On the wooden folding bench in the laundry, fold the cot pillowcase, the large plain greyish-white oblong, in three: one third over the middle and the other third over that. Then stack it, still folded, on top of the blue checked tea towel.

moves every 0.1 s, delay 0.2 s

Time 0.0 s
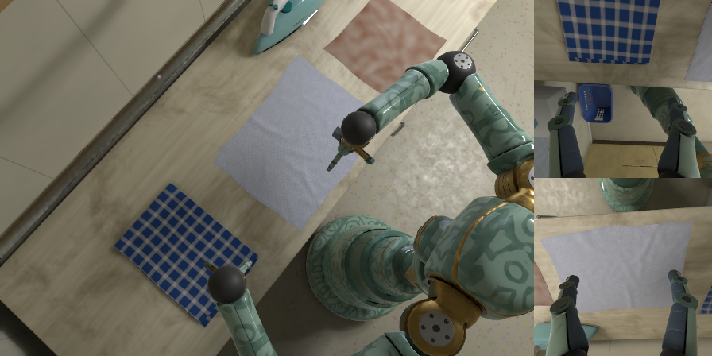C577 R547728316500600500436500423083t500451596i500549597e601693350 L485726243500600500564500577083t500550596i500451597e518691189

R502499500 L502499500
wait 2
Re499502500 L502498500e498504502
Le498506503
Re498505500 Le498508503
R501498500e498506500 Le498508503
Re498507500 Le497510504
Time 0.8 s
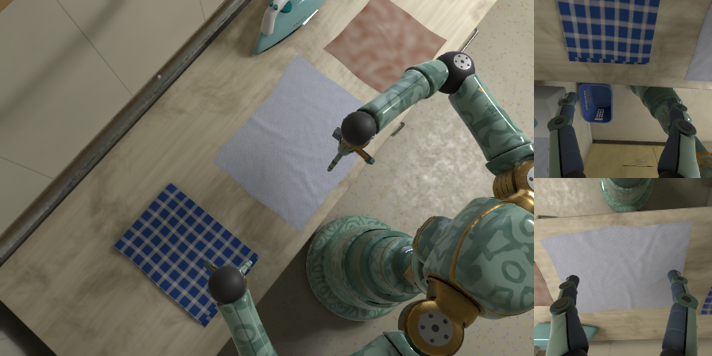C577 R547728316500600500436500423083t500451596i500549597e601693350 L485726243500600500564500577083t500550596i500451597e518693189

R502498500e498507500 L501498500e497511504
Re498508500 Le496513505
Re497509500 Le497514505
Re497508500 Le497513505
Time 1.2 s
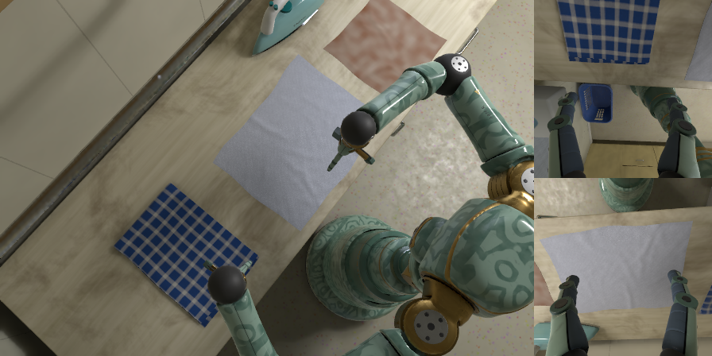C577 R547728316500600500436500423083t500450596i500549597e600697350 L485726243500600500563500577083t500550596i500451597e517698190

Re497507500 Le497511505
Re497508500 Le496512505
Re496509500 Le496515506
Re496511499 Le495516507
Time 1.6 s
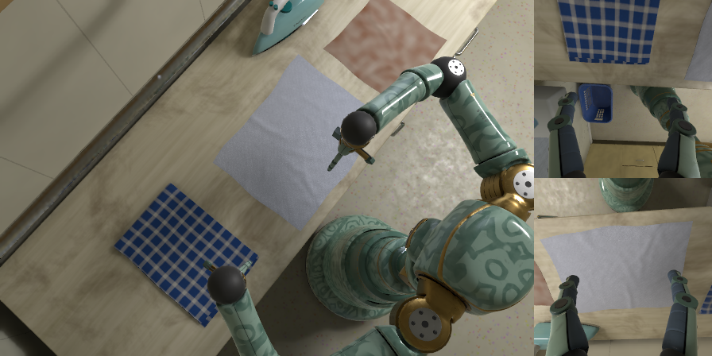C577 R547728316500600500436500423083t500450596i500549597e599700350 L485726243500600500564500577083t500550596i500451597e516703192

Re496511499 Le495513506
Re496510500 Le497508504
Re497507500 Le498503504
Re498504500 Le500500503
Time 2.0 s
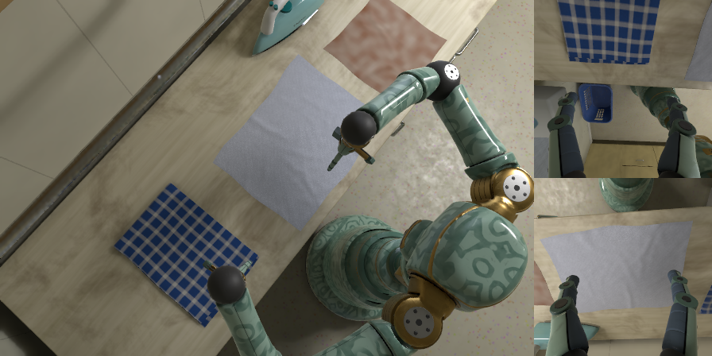C577 R547728316500600500436500423083t500450596i500549597e598705350 L485726243500600500563500577083t500550596i500451597e515709193

Re499501499 Le500500502
Re499502499 Le500500503
Re497507499 Le500501503
Re495511498 Le500502504
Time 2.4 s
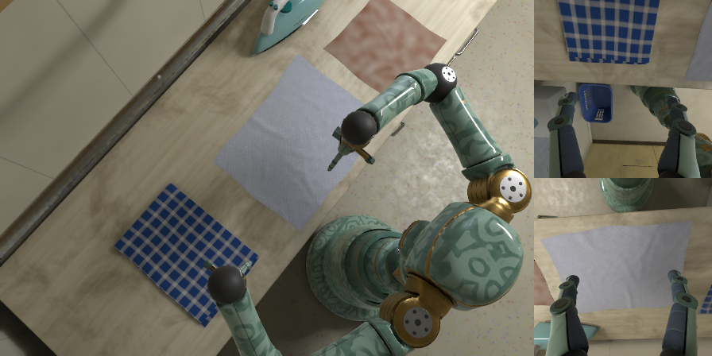C577 R547728316500600500436500423083t500450596i500549597e597705350 L485726243500600500564500577083t500550596i500451597e515709193

Re495511498 Le500502504
Re496510498 Le501501504
Re496510498 Le501501504
Re496509498 Le502502504
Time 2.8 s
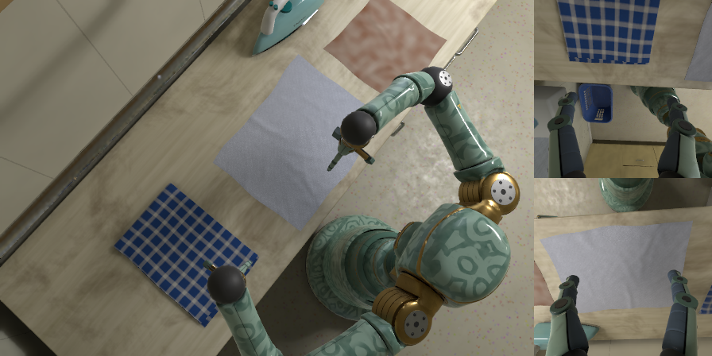C577 R547728316500600500436500423083t500450596i500549597e596710349 L485726243500600500564500577083t500550596i500451597e515709194

Re497507497 Le502501505
Re498505497 L502499500e503502505
Re499504497 Le503503506
Re500504496 Le503504507
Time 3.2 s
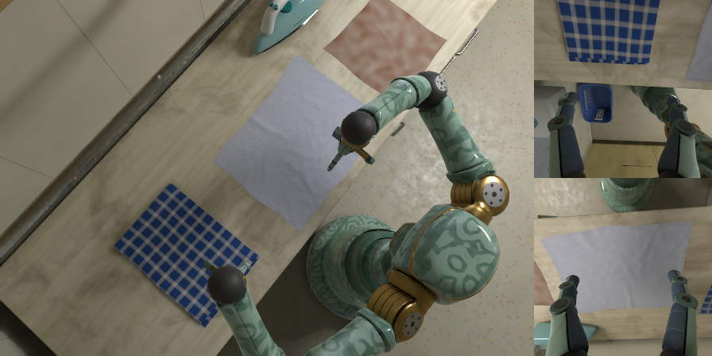C577 R547728316500600500436500423083t500450596i500549597e595713348 L485726243500600500564500577083t500550596i500451597e517710195

R501500500e500503497 Le503503506
Re500502497 Le502501505
Re500502498 L502500500e502500504
Re500503498 Le502500504
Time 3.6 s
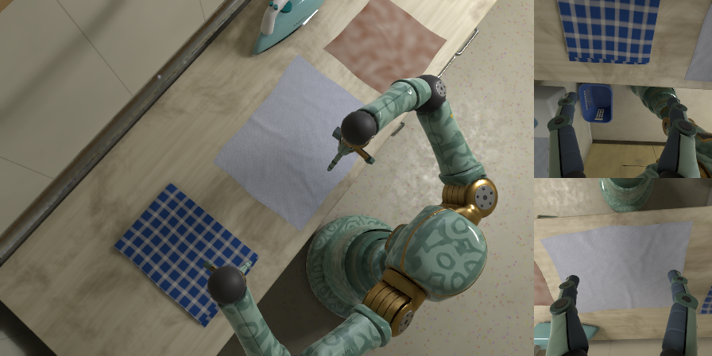C577 R547728316500600500436500423083t500450596i500549597e595714346 L485726243500600500563500577083t500550596i500451597e518712197

hold
Re500502499 Le501500504
R502501500
hold
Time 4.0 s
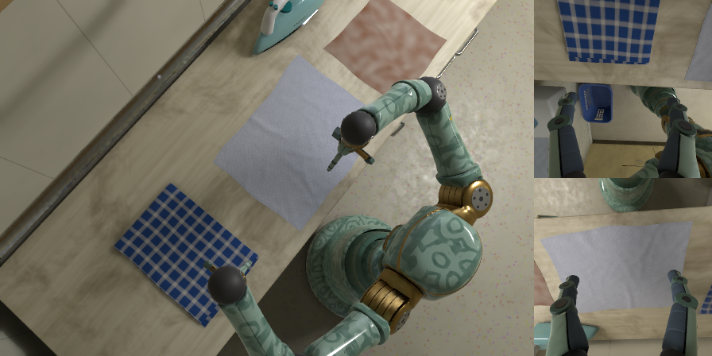C577 R547728316500600500436500423083t500450596i500549597e595714346 L485726243500600500564500577083t500550596i500451597e519712198

hold
hold
R492505502496512496500t500502500i500497500e497494495 L506506505500506500500t500498500i500504500
R482510503491525493500t500512500i500488500e493493492 L512511509500513501500t500488500i500512500
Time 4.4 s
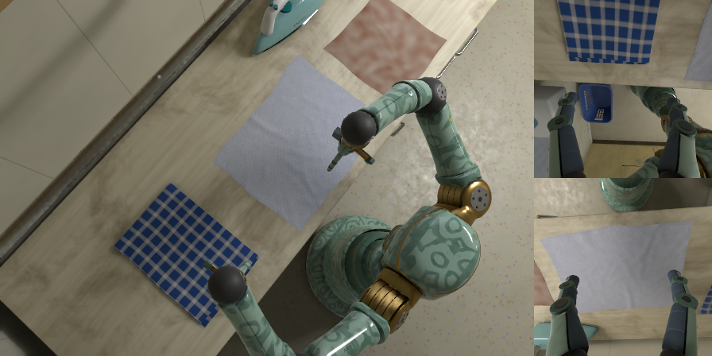C577 R547728316500600500436500423083t500450596i500549597e595714346 L485726243500600500563500577083t500550596i500451597e519712198

R474514505488535492500t500512500e486501492 L515515512501517501500t500488500i500512500
R471517505485539492500t500510499i500490499e481509494 L517516514502520501500t500490500i500511500
R469518505484541493500t500507499i500490499 L518517515502521502500t500493500i500511500
R469517505483541496500t500506500i500489500 L519517515503521502500t500494500i500511500
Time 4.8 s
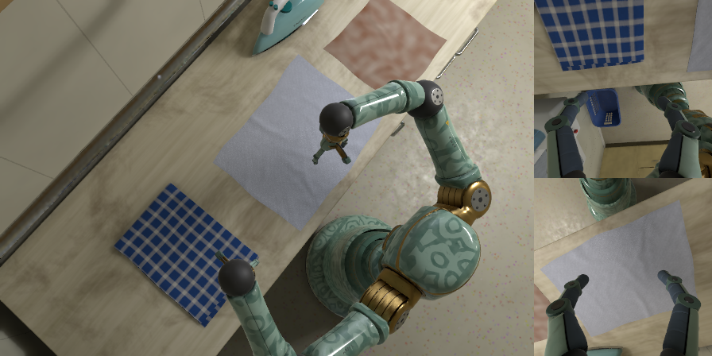C577 R539733318507599485412499453065t500462597i500538597e592713343 L490731247499600501577500563065t500538597i500462597e519714197

R469517505483542499500t500505500i500488500 L520517514504520502500t500495500i500511500
R469517505484542502500t500505500i500488500 L520517515505521502500t500495500i500511500
R469517505486542504500t500506500i500495500 L520517516506521502500t500493500i500505500
R468516505487543505500t500507500i500495500e503510506 L520517516507521502500t500492500i500505500
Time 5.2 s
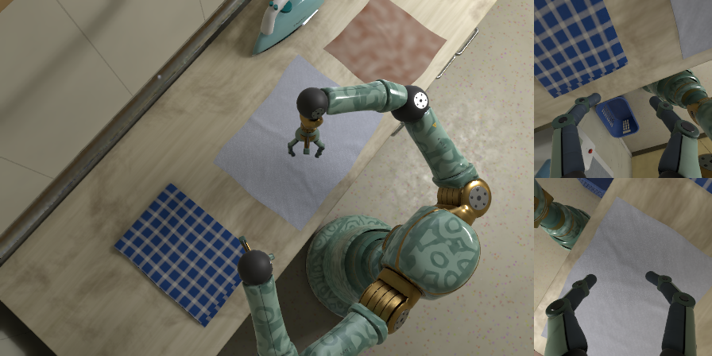C577 R522741319490590457402499521043t500470596i500524597e587721344 L498740254497600507595500533043t500530597i500476597e518719195

R466515504489543507500t500508500 L521516516509521501500t500492500
R465514503491544509500t500505500i500498500 L521514516511522501500t500496499i500509498
R463513503493544510500t500501500i500498500 L521513517515522500500t500484495i500524490
R462512502494544510500t500507498i500488496 L522513517519522498500t500498500i500499500
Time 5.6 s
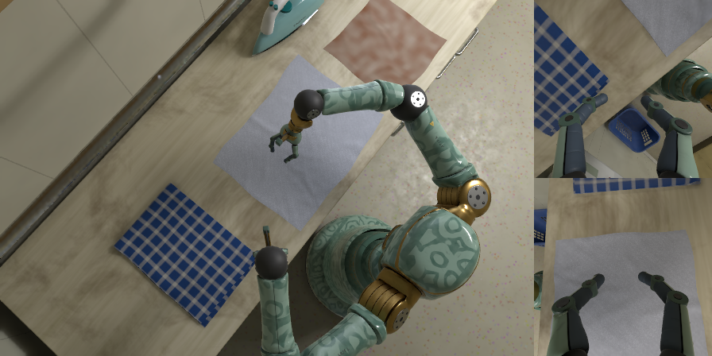C577 R507748321454580461434499576030t500478596i500519597e588725346 L506747262500598521600500501028t500522597i500482597e517723193

R461512501496544510500t500501500i500499500e482484480 L522514517522521496500
R460512501498544510500t500501501i500503501 L522515517524521494500
R459515502499543511500t500499501 L522518517525521491500
R460519502501541511500 L520522517524520490500
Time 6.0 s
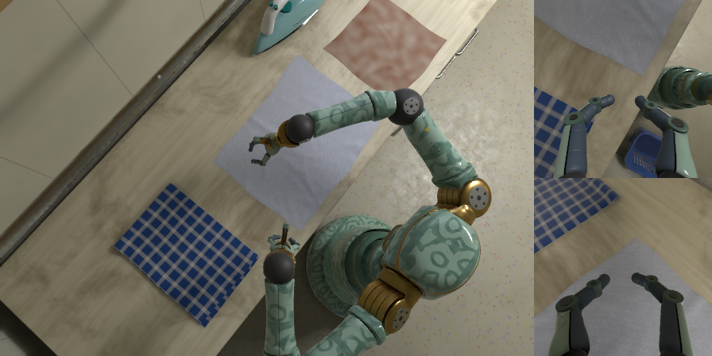C577 R489754323428570496493499600024t500481596i500516596e581719338 L516753270516586548595500469024t500519596i500483597e518731188

R466521502502535511500i500501500e460520456 L517525515521517490500
R473522501502528510500e466535464 L515525513517514491500
R481521501502521507500e475538470 L512522510512510493500
R488517501502515504500e481533475 L508518507509506494500
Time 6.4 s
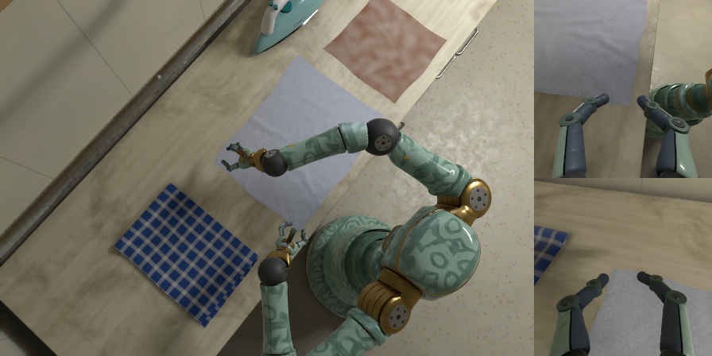C577 R473763324427558535543500590027t500481596i500519597e566725321 L523763276542564564584500446027t500519597i500481597e518738187

R495509500e490521484 L505510503505503497500e498501504
R500503500500502501500 Le499497502
hold
hold
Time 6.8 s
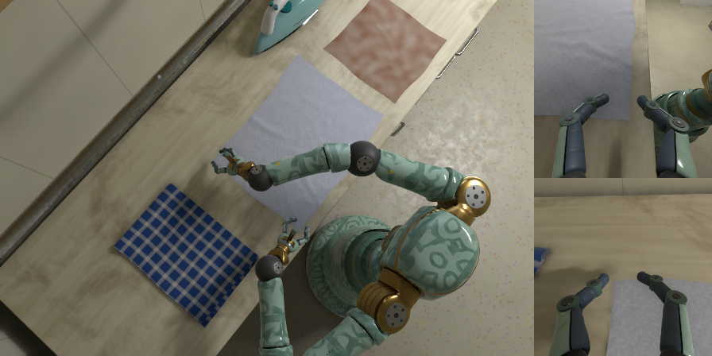C577 R469768324430555546555500584027t500481596i500519597e561734314 L525768278549556567581500441027t500519597i500481597e517739188

hold
hold
R504498500 L502499500
R505497500 L503498500500501500500
hold
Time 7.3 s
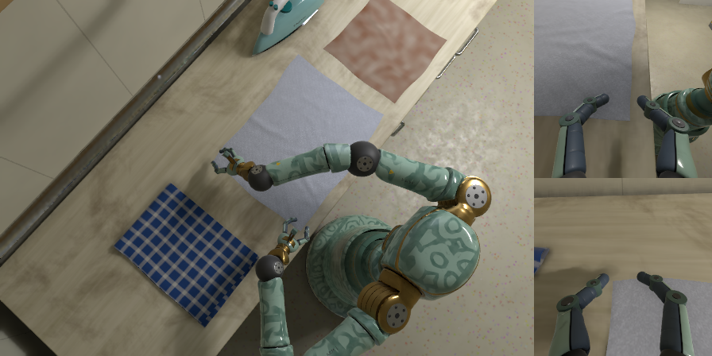C577 R469768324430555546555500584027t500481596i500519597e562734315 L525768278549556567581500441027t500519597i500481597e517739188

hold
R502507498 L500506500
R501514497e496516497 L499512500
R501516498e496519498 L499514500
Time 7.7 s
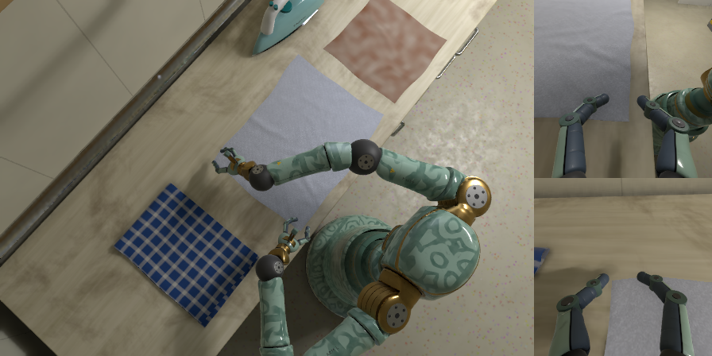C577 R470768324430555546555500584027t500481596i500519597e562734315 L525769278549556566580500440027t500519597i500481597e517739188

R501514499e498515497 L500513500
R502511499e499513498 L501511500
R503508499 L502509500
R503504501
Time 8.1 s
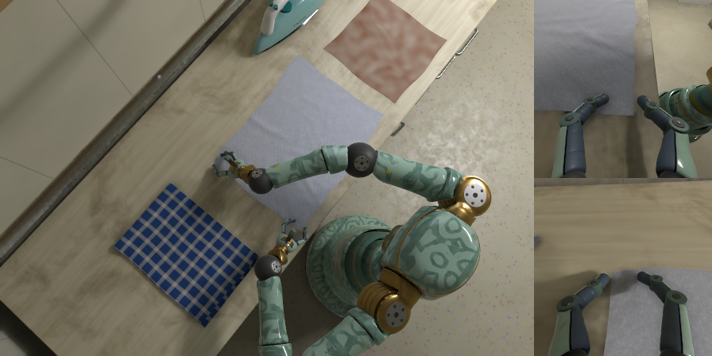C577 R469775323430555546555500584027t500481596i500519597e561740315 L525775278549556566580500440027t500519597i500481597e516740188

hold
R502503500i500501500 L501502501
hold
Rt500505500i500496500 Lt500495500i500505500
hold
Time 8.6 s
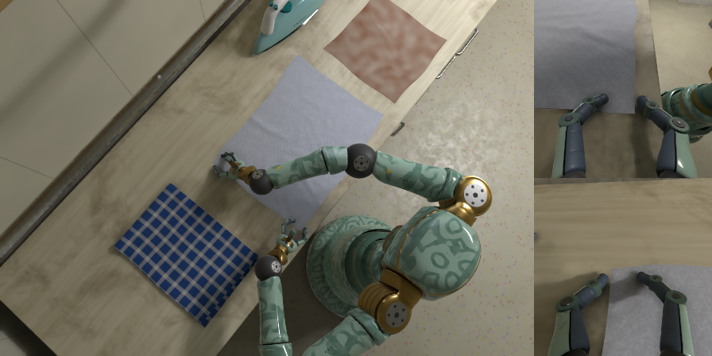C577 R469775324429554546555501584027t500480597i500518597e561741315 L525775278549556567580500440027t500519596i500481597e516740189

hold
R501499501500500500500t500506500i500495500 L501500501500500500500t500494500i500506500
Rt500507499i500495500
R502500501t500507499i500495500 Lt500494500i500506500
Rt500506500i500495500 Lt500493499i500506499
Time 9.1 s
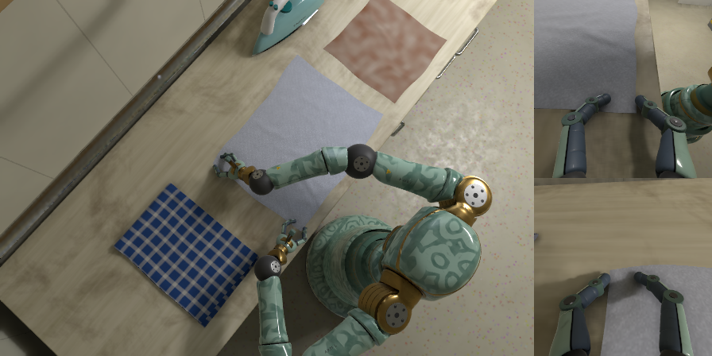C577 R469775324429554546555501584019t500485597i500514597e561741315 L524775278550556567580500440020t500516597i500484597e516740189

Rt500505500i500495500 L502500500t500493499i500507499
Rt500505500i500494500 Lt500493499i500506499
Rt500506500i500494500 Lt500494500i500506500
Rt500507499i500494500 Lt500494500i500506500
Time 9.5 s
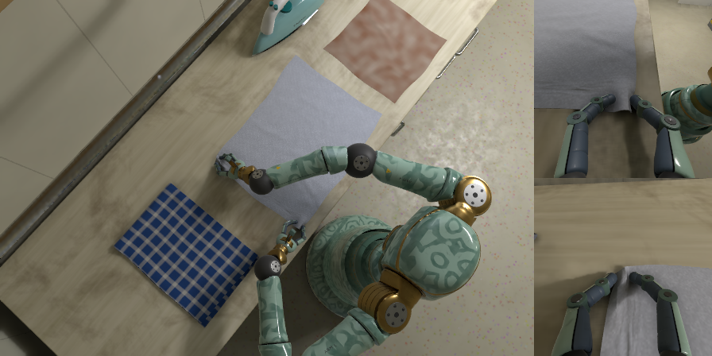C577 R469775324429554546555501584009t500489597i500509597e561740315 L525775278550556567580500440010t500511597i500489597e516740189

R502501501t500507499i500494500 L501501500t500493499i500506499
R502502501t500507499i500494500 Lt500492499i500507499
Rt500507499i500493499e499507499 Lt500492499i500508499
R502498501500500499500t500508499i500492499 L502497502t500493499
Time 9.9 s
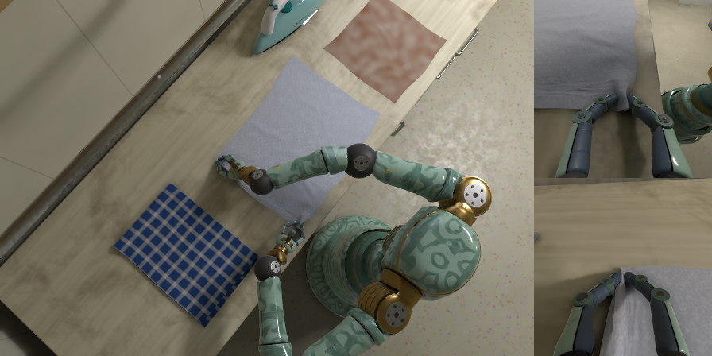C577 R469775323429554546555501584001t500493598i500505598e561740315 L525775278550556567580500440004t500506597i500491598e516740189

R503492503t500507497i500492497e500504503 L502492503t500489494i500518491
R504486503t500522486i500471479e502502506 L502486504t500476481i500535471
R505483503t500531475i500462460e501500505 L503483503500499501500t500473477i500538464
R504487501t500527480i500465469 L503487502t500479486i500532478
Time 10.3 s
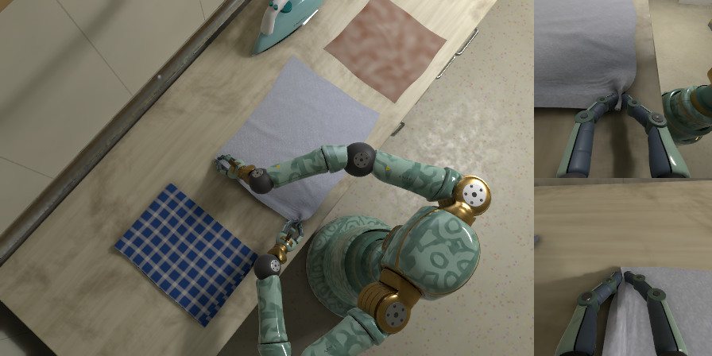C577 R469773324430555546555500584000t500494598i500505599e562742317 L524772279550556567580500440000t500502597i500492598e516739189

R503494501t500523485i500469477 Lt500480487i500531479
hold
R502499500
hold
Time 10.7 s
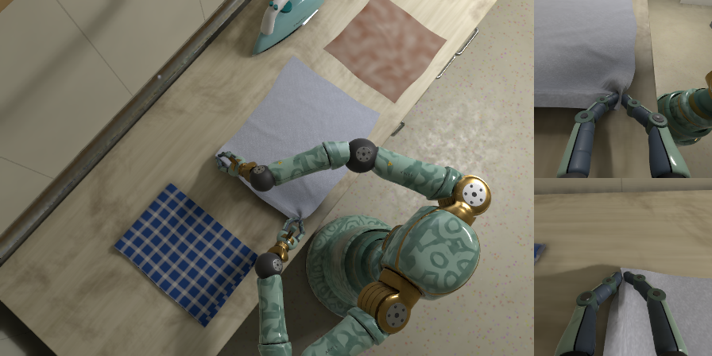C577 R470769325430555546555500584000t500494598i500505599e562741318 L525769280549556567581501441000t500502597i500492598e516738189

hold
R506489506500501499500 L506490506
R512479513499501498500 L511481513
R519475523498501498500 L517477522
R524475531498502497500 L522476529
R527478536498502496500 L527480535e488473535
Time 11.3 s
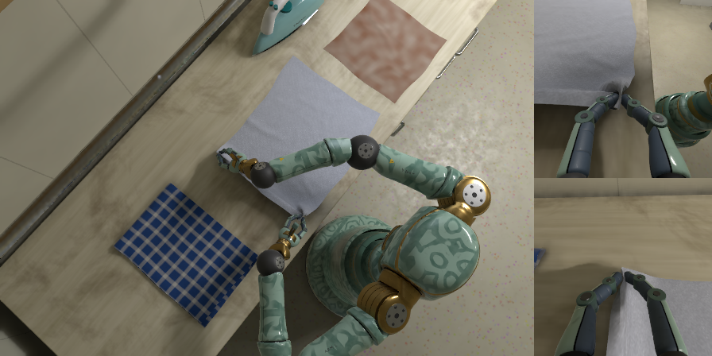C577 R473764328431556546556500583000t500494598i500505599e565737324 L527764283549556567581500441000t500502597i500492598e514735194

R529484538497502496500 L529486537500499500500e489474541
R530494540497502496500 L529494537e492475544
R530502539497502496500 L529502537
R528510535497502497500e520503522 L526510534
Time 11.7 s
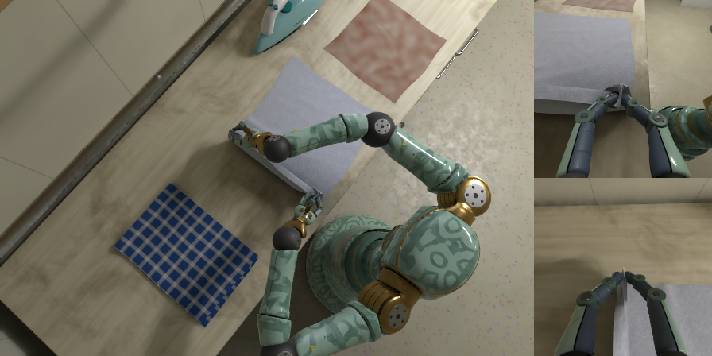C577 R484756344436562546558500581000t500494598i500505599e575732337 L538757299548556567581500442000t500502597i500492598e509724210

R524515531497502497500 L524515530
R521518527498502497500 L520518525500499500500
R518520523498501497500 L517519522
R514520517 L514519517
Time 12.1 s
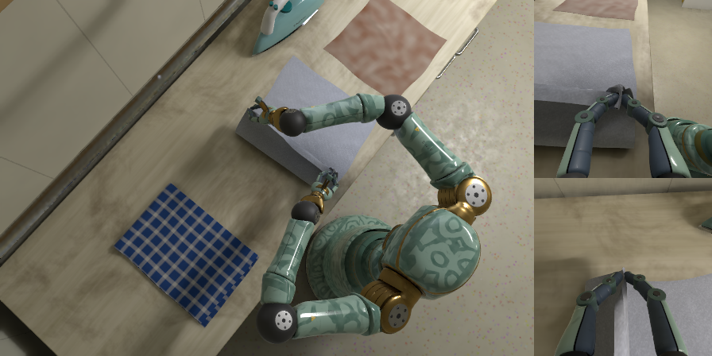C577 R495761359441567545560500580000t500494598i500505599e584735346 L549762313548556567581500442000t500502597i500492598e509717229

R511518513499501499500i500470478 L511518512t500481487i500530479
R509516509t500513492i500480487 L508516508t500488492i500522486
R507513507t500494498i500503497 L506513506t500504498i500505496
R504507503500500499500t500480498i500521498 L504507503t500515499i500492498
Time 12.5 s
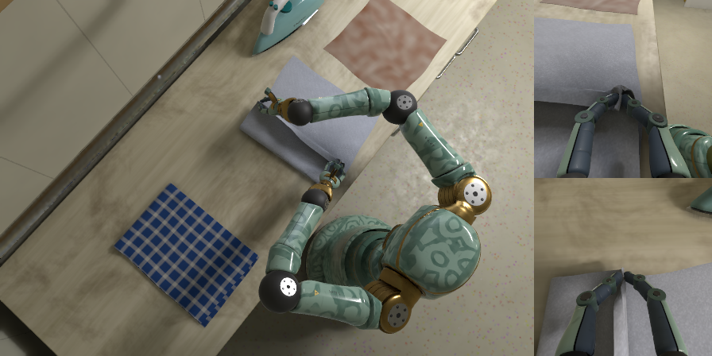C577 R500770366443569544562500579000t500494598i500505599e588739349 L554770320547556568582500442000t500502597i500492598e511716240

R502502500t500477499i500525499 Lt500516500i500489499
Rt500483499 L501499499i500488500
Rt500494499i500510499 Lt500505500i500494500
Rt500499500i500503500 Lt500501500i500498500
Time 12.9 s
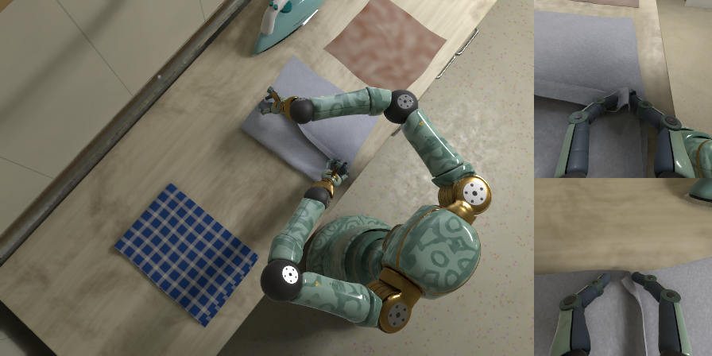C577 R501773368444570544562500579037t500475597i500522597e589740350 L555773321547556568582500442020t500517596i500486597e511717243

hold
R500499499 L501500499t500499500
hold
R500499499
hold
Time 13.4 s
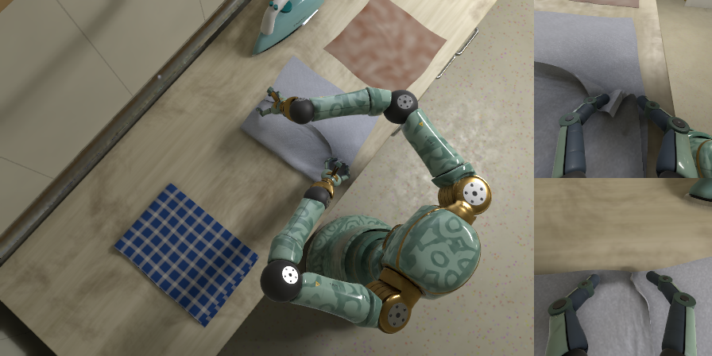C577 R501773368444570544562500579045t500472596i500528597e589740350 L555773321547556568582500442026t500519596i500482596e511717243

hold
R501488498 L506496506
R502477499e498487498 L512492513
R505476503500500501500 L515486516
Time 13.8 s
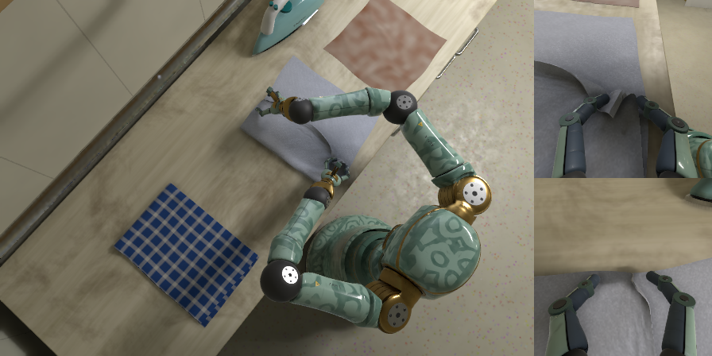C577 R501771368444570544562500579045t500472596i500528597e589739349 L555773322547556568582500442025t500518596i500482596e512716244

R508482509500499501500t500505500i500495500 L515480517501500499500t500501500i500499500
R513488517501498502500 L517479519502500499500
R518491524502497503500t500505500i500495500 L519481522503499499500
R523496530503496503500t500505500i500495500 L523489526503499498500
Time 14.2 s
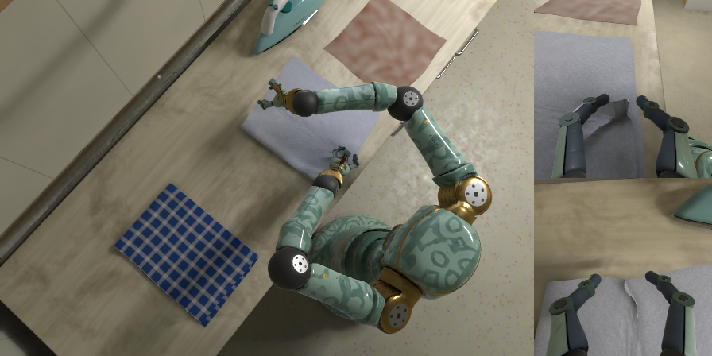C577 R503763372442568544560500580039t500475596i500525597e592736351 L561766330548555568582500442026t500519596i500481596e517711251

R526500534503495503500t500505499i500493499 L526497530504500497500
R527503536502495504500t500517494i500475490e526507511 L527503532504500497500
R527504536502495504500t500507498i500490497e524507509 L526505531504500497500
R525506534503496504500t500496502i500505502e521507506 L525507528504500498500
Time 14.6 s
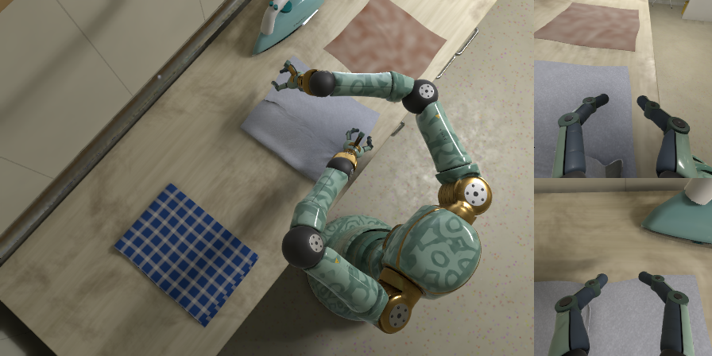C577 R514763386436564542555500583019t500484595i500514595e604738357 L572763343549550571582500443027t500519596i500481596e524711264

R522509530502497503500t500491503e515510504 L522509525503499498500
R518511523501498502500e511510502 L518511519502499498500
R513510516501498501500 L513510514502500499500
R507505508 L507505507
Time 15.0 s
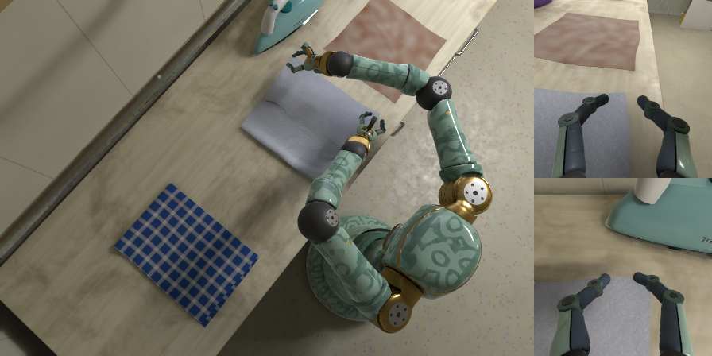C577 R523767400431560541551501586025t500481596i500517597e612741359 L581768355551545573583500444027t500519596i500481596e532716275

hold
hold
hold
hold
hold
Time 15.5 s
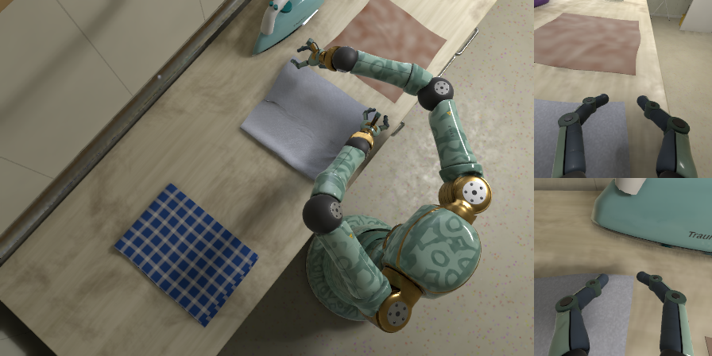C577 R525768402430559540550500587027t500480596i500518597e613742359 L583769357551544574582500443027t500519596i500481596e534718278

R500499497 L500499498
L499499498
R500499497
hold
L501499498
hold
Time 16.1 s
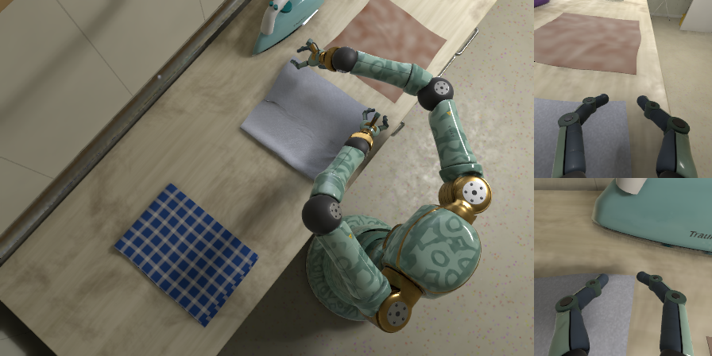C577 R525769402430559540550500587027t500480596i500518597e613742359 L582769357551544574582500443027t500519596i500481596e533718277

R497496492 L497497493
R491493483500501500500 L489493484499500501500
R484490472500502499500 L481490474498500501500
R478489462499502498500 L474489466498500501500
R474491457498503497500e476491493 L470490461498501502500
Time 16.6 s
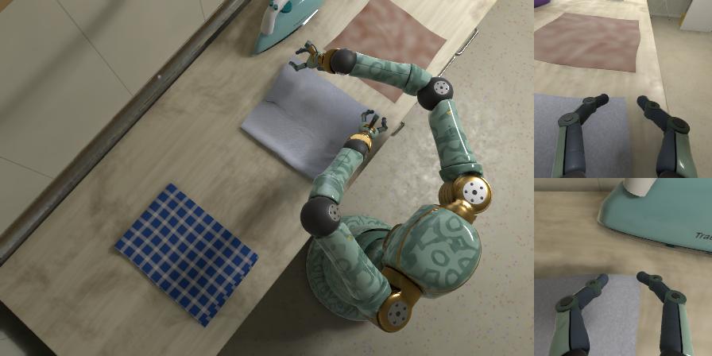C577 R522767398431560541551500586027t500480596i500518597e611741359 L579767353550546573582500443027t500519596i500481596e529714272

R473494455498503497500e473491491 L469494458497501502500
R473497455499503497500e471495489 L469498459497500502500
R474499457499503498500e468496487 L470500461497500502500
R476502459499502498500 L473502463497501502500
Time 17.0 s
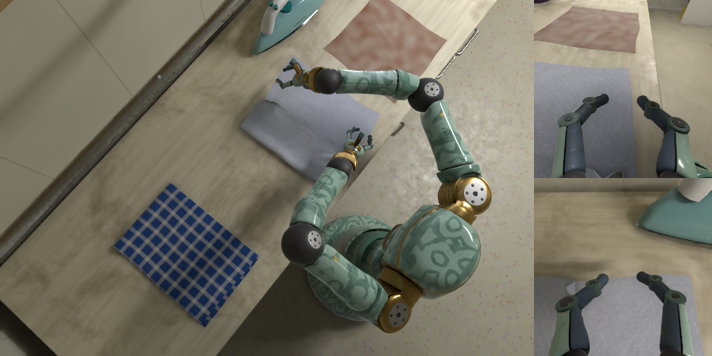C577 R511764380435563542554500584027t500480596i500518597e600738355 L566765336550549571582500443027t500519596i500481596e518712254

R478505462499502498500 L475504465498501502500
R482509468499502498500 L479508471498500502500
R487511477499501499500 L485511479
R493510486499501500500 L492509487499500501500
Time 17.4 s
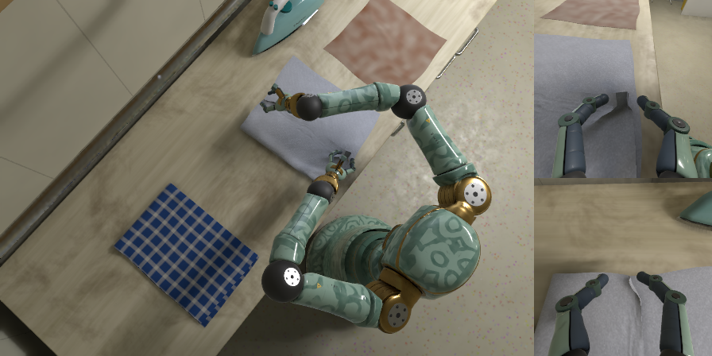C577 R500766363438566543557500582027t500480596i500518597e589738350 L554766321549553569582500442027t500519596i500481596e510718237

R498505494 L497504495
hold
hold
L502500499
